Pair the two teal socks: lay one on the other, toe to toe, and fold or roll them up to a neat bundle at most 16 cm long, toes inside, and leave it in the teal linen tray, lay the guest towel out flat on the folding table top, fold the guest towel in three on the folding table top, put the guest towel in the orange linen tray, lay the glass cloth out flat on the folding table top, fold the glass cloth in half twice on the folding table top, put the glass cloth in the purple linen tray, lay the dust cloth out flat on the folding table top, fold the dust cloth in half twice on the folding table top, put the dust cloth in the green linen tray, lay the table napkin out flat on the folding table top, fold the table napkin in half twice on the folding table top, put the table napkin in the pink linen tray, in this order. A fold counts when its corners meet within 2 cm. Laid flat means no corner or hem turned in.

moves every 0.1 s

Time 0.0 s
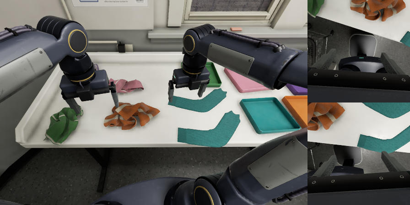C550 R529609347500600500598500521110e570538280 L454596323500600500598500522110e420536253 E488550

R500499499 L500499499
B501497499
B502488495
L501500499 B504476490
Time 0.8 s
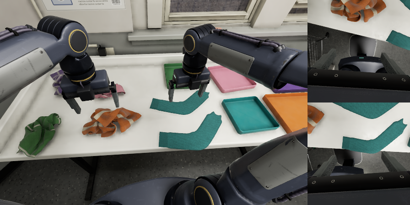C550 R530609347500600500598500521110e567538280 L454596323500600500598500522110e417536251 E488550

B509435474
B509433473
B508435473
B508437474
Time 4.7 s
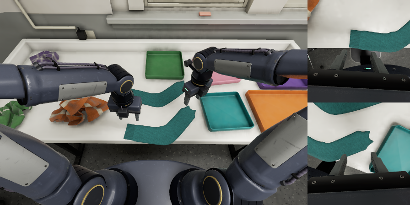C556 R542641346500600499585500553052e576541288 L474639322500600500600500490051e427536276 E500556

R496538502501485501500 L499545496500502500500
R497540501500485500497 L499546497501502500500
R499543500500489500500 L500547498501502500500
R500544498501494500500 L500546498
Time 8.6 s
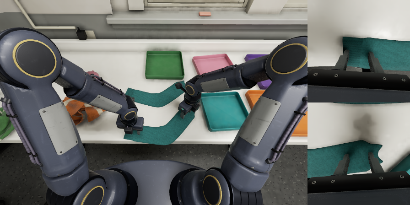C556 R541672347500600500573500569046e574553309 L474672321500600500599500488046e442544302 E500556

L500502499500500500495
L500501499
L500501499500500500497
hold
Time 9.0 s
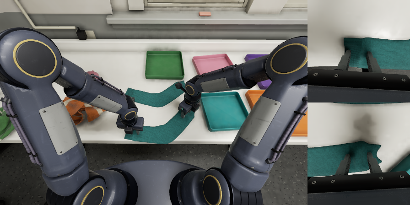C556 R541672347500600500573500569040e574553309 L474672321500600500599500488038e442544302 E500556

hold
hold
R500502499500500500494 L499502499500500500497
hold
L499501499500500500497
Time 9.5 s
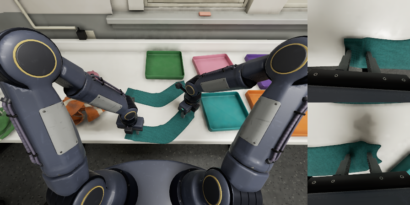C556 R541672347499600500573500568035e574553309 L474672321500600500599500487033e442544302 E500556

hold
hold
hold
R500501499500500500494 L500501499500500500496
hold
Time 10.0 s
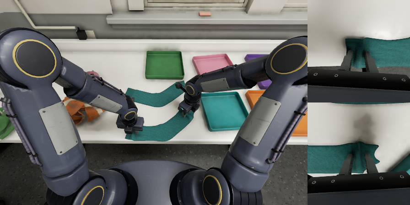C556 R541672347499600500573500568029e574553309 L474672321500600500599500488029e442544302 E500556

R500502499 L500502499
hold
R500502499500500500494 L500501499500500500494
hold
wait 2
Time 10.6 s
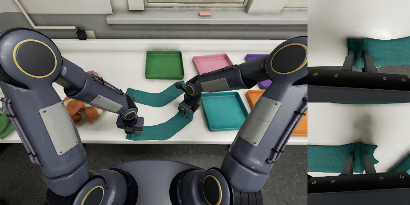C556 R541672347499600500573500568023e574553309 L474672321500600500599500488023e442544302 E500556

R501502499500500500494 L499502499500500500494
hold
L499501499
hold
R501501499500500499494 L499501499500500500494
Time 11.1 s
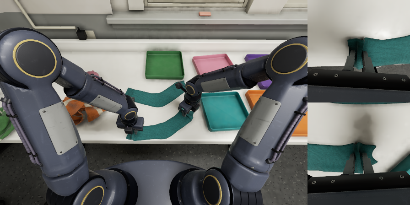C556 R541672347499600500573501568018e574553309 L474672321500600500599500488018e442544302 E500556

hold
R500502499 L500502499
hold
R500502499500500500496 L499501499500500500496
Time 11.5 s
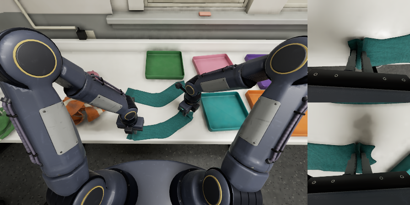C556 R541672347500600500573500568012e573553309 L474672321500600500599500487012e442544302 E500556

hold
hold
hold
R501502499500500500495 L500502499
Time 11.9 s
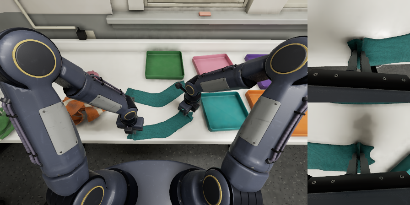C556 R541672347500600500573500568004e574553309 L474672321500600500599500487007e442544302 E500556

hold
hold
L499501499
hold
L499502499500500500495
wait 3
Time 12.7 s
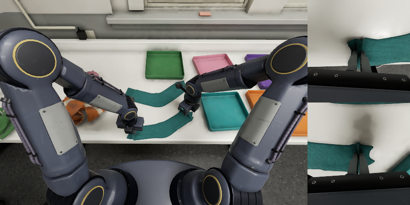C556 R541672347499600500573500569004e574553309 L474672321500600500599500487004e442544302 E500556

L500501499
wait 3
L499502499
hold
hold
L499501499
hold
hold
R498495498 L502495500
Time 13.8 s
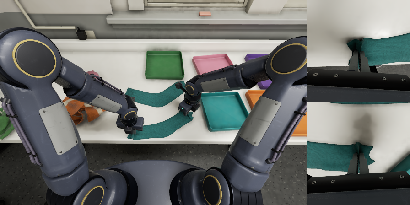C556 R541672347499600500573500569004e574553309 L474672321500600500599500487003e442544302 E500556

R495488499 L506487501
R492480500 L508479504
R491475501 L509474507
R491474502 L507475509
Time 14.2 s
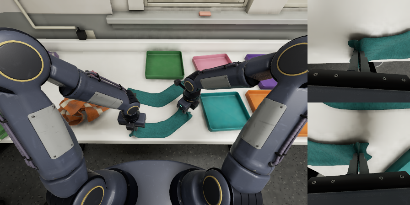C556 R539666347500600500573500568004e573550305 L476666322500600500599500487003e439542297 E500556

R493476503 L505477512
R496477507500501500500 L501478515499502499500
R497478512500502500500 L499478518499503500500
R498480518500503499500 L497479522500503500500
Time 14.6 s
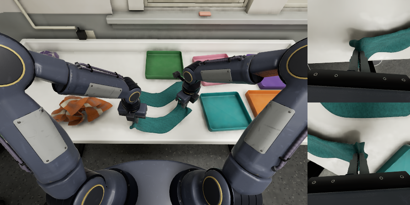C556 R536655350499600500574500568004e573547301 L478655329500600499599500485003e435541294 E500556

R499481521500503499500 L497480525500503500500
R498485523500503500500 L496484526500503500500
R498488524500503500500 L496488527500503500500
R498494523500503500500 L496495527500503500500
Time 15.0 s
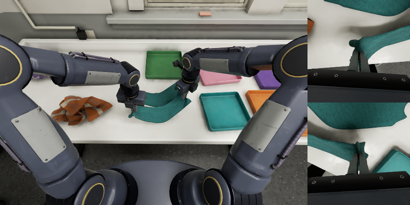C556 R536649359500600500576500565004e572549304 L476649339500600499598500482003e434542295 E500556

R498498523501503500500 L497499526500503500500
R498503522501503500500 L497503526501504500500
R499505521500504500500 L497505526501504500500
R499509522500504500500 L497509527501504500500
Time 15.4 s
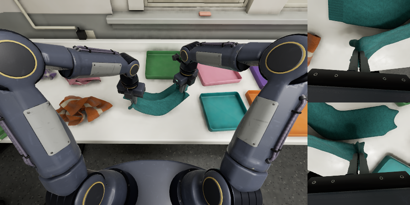C556 R535650369500600500580500561004e570553310 L475649351500600499597499476003e434545302 E500556

R498512522500504499500 L497511526500503500500
R498512518501503499500 L497511521500503500500
R498508513501502500500 L497509515
R499504506 L499504506501501500500
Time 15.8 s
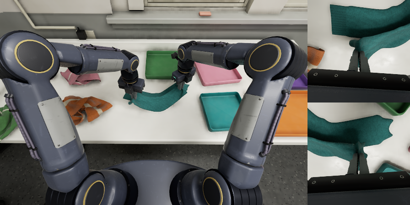C556 R534654376501600499582500557004e567558316 L474653360500600499596499472003e436550308 E500556

R500501501 L500501501
hold
hold
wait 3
L500498498
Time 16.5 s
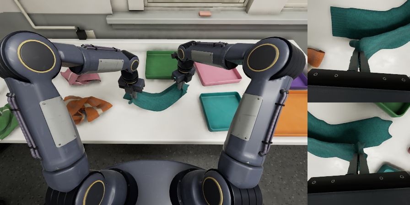C556 R534655378500600500582500557004e567559317 L474654361500600500596500472003e436551309 E500556

hold
hold
hold
R500501502 L500502503
R499504506 L499505507
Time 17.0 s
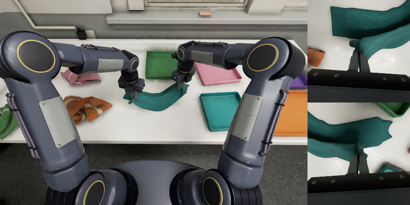C556 R534655378500600500582500557004e567559317 L474654361500600500596500472003e436551309 E500556

R499507509 L499508512
R499508511 L498510514
R499510511 L498511514
R499511511 L498512514
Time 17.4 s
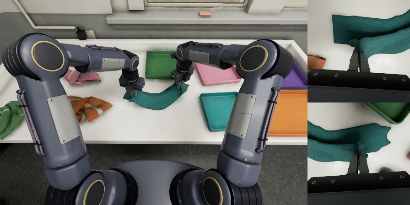C556 R534658383500600500582500557004e565563321 L473658367500600499596500472003e437555314 E500556

R499511510 L498512513
R500511510 L498513513
R500512510 L498513512
R500514510 L499513512
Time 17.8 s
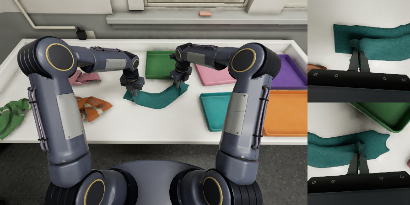C556 R533664387500600500582500557004e564568325 L472664373500600499596500472003e438560319 E500556

R499514509 L499513511
R499514508 L499514510
R500511506 L499512508
R500508503 L499508505
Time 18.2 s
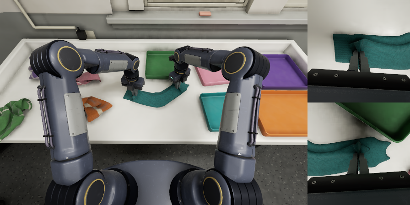C556 R533670391500600500582500557004e562573328 L472670377500600499596500472003e439565323 E500556

R500504501 L499504501
hold
hold
hold
R501499500500500500514 L499499500500500500514
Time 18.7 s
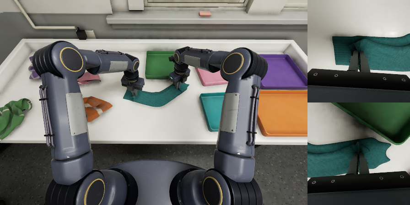C556 R533671391500600500582500557004e562574329 L472671378500600500596500472003e439565323 E500556

R502499501 L497499500
R503500501 L496500500
R503500501500500500522 L495500500500500500522
R503500502 L495500500
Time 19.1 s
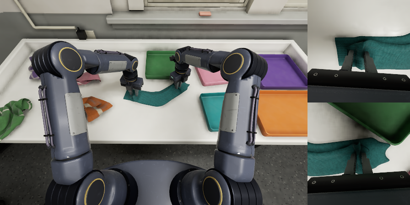C556 R535671392500600500582500557021e562574329 L470671378500600499596499472025e439566323 E500556

R503499502500501500519 L496499500500500500508
R503499501 L496499500
R504499501500500500507 L496499500500500500507
R503500501 L496500500
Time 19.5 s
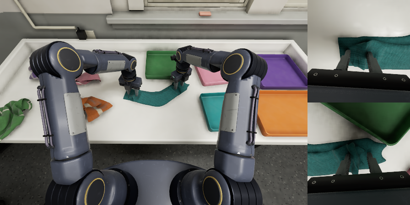C556 R536671393500600500582500557040e563575329 L468671379500600499596499472040e438566323 E500556

R503500501500500500508 L496500500500500500507
R503500501 L496500500
R503499501 L496499500
R502499500
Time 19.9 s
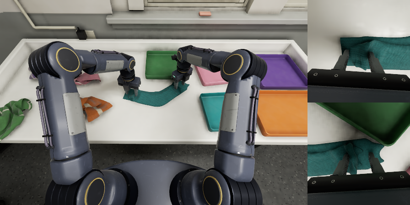C556 R537671394500600499582500557048e563576330 L467671379500600499596499472047e437566323 E500556

R501499499
hold
hold
R499496498501500500492 L501497498501500500496
R498493497501500500483 L502494498500500500492
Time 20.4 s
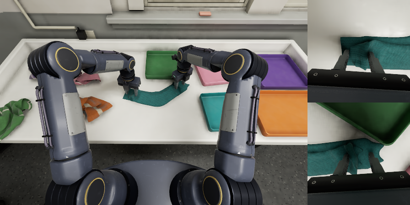C556 R537670394500600500582500557048e563575329 L467670379501600500596499472047e437566323 E500556

R496493496 L502493498
R495496496500500500470 L503495499500500500486
R493498495 L504498499
R493499494500500500484 L504499498
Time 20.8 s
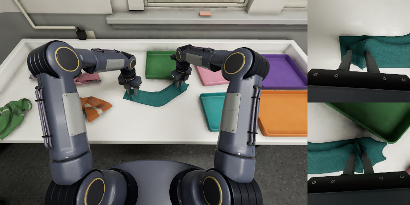C556 R535669392500600500582500557011e563574328 L468669379500600499596499472033e437565322 E500556

R494499495 L502500498e498503502
R496500497 L501501498
R498503498 L500504499
R500506499 L501506499500500500503
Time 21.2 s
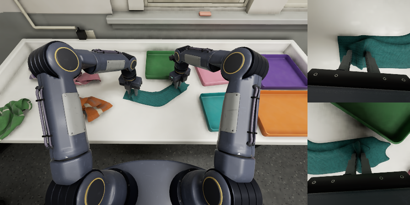C556 R533670391500600500582500557011e562573328 L469670378500600499596499472033e437565323 E500556

R501505499 L500505499
L500502499500500500497
hold
R500499499
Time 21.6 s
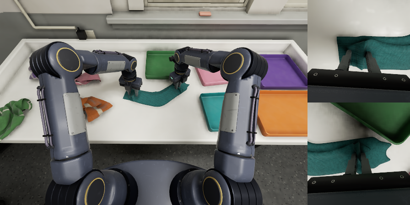C556 R534671391500600500582500557011e562574329 L469671378500600499596499472035e437566324 E500556

hold
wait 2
R501500497
R502500495
R503500495
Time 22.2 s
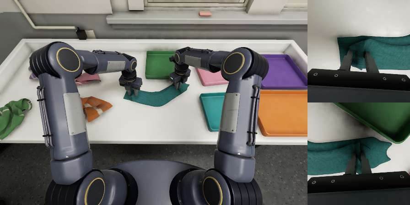C556 R534671391500600500582500557011e562573328 L469671378500600499596499472030e437566323 E500556

R503500495
hold
R501500498
hold
hold
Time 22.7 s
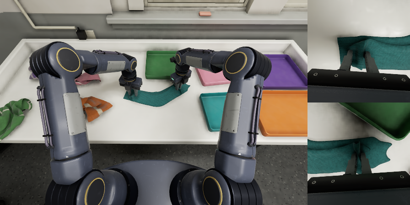C556 R535671390500600500582500557011e563573328 L469671378500600499596499472030e437566324 E500556

hold
R500500499
R500501499 L500501499
hold
R500501499500500500506 L499501499501500500504
R501501499
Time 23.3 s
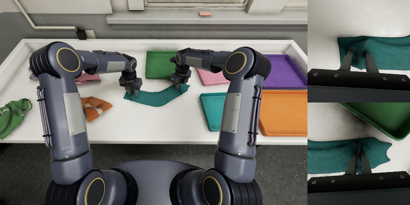C556 R535671390500600500582500557011e563573328 L469671379501600500596499472030e437566324 E500556

R503501500500500500513 L498501500500500500507
R504501501 L498501500
R504501502500500500511 L498501500500500500503
R503500501 L497500500
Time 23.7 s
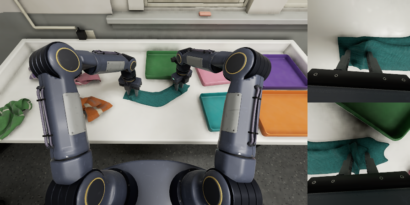C556 R536671391500600500582500557030e564573328 L468671379501600500596499472040e437566324 E500556

R503500501500500500507 L497499499500500500503
R504500502
R504500502500500500506 L498501499500500501503
R504501502 L498501500
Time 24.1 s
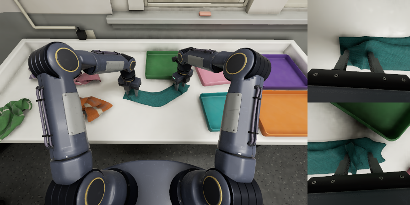C556 R537671392500600500582500557043e564574329 L467671379500600500596500472046e436566323 E500556

R503501501500500499507 L498501500500500500503
R503501501 L497501500
R503501501500500500506 L498501500500500500503
R504501502 L498501500
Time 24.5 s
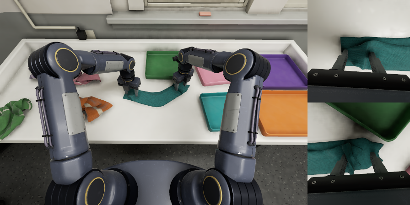C556 R539672392500600499582500557056e564575329 L467671379501600500596499472052e436567324 E500556

R504501501 L498501499
hold
R502501500
hold
hold
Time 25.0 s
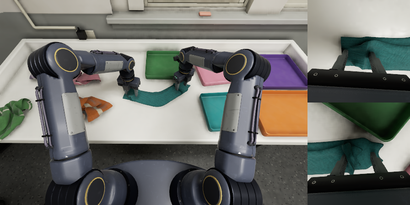C556 R539672393500600499582501557056e565575329 L466671379501600500596499472052e436567324 E500556

hold
R504500502
R507499504
R508499505
R508499505 L499501499
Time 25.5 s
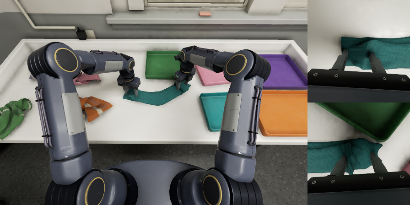C556 R541671394500600499582501557056e565576329 L466671379501600500596499472052e435567324 E500556

R508500505
R508500505
R508500505
R508499505
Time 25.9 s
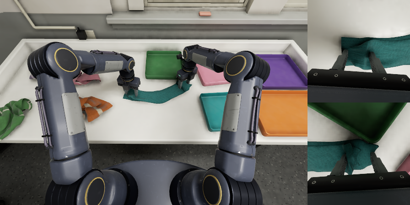C556 R544671397500600499582501557056e566578330 L466671379501600500596499472052e435567324 E500556

R508499506
R508500506
R508500506
R509500506
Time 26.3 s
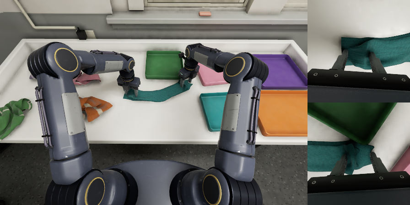C556 R547671399500600499582501557056e567580331 L466671379501600500596499472052e435567324 E500556

R509500507
R509500507
R509501508
R508501507
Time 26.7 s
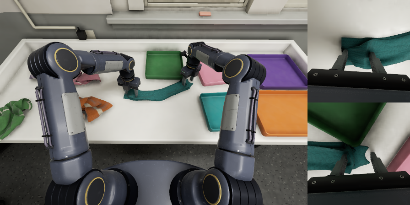C556 R551671403499600499582501557057e567583332 L466671379501600500596499472052e436567324 E500556

R506501504
hold
hold
hold
R498501498
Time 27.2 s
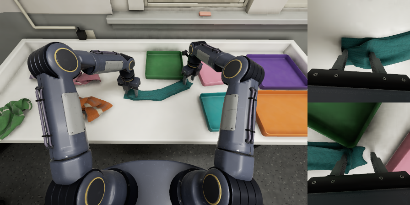C556 R552671404499600499582501557057e568584333 L467671379501600500596499472052e436567324 E500556

R495501495
R492501493
R490501492
R489501492
